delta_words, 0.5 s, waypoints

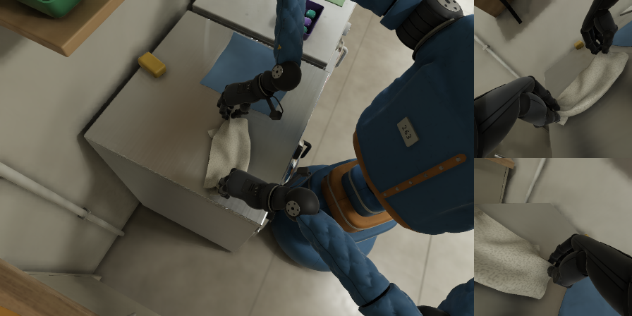R 56 724 448, -3 100 0, -98 -3 17, 0, tips 18 46 120, 25 63 125, 6 61 124, -13 56 121. L 56 720 226, -23 96 14, 87 27 -41, 0, tips 15 -37 125, 24 -54 126, 6 -53 126, -13 -48 121. Camera 1618, 9 92 39, 100 -9 0

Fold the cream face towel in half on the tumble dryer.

R left 5 up 107 away 8 cw 6 tipright 1t503520490i498479492m500491497r500499500 L left 48 up 73 away 26 tipaway 1 ccw 2 tipleft 5t507461481i498523489m500513492r500499500
